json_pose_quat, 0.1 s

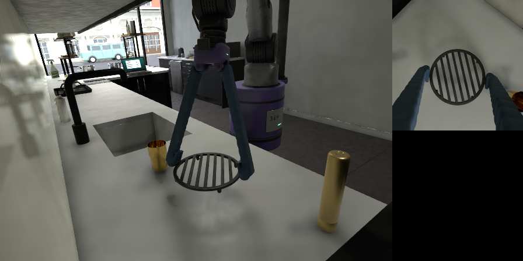R 441 -636 69, 13 -20 -97, -84 -54 0, 178. Camera 887 -930 383, -80 48 -36, 54 84 -7
{"arm": {"position": [0.441, -0.636, 0.069], "rotation": [0.057, 0.871, -0.477, 0.105], "gripper": 0.178}}

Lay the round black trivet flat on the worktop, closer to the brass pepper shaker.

{"arm": {"position": [0.448, -0.658, 0.061], "rotation": [0.063, 0.868, -0.480, 0.112], "gripper": 0.168}}
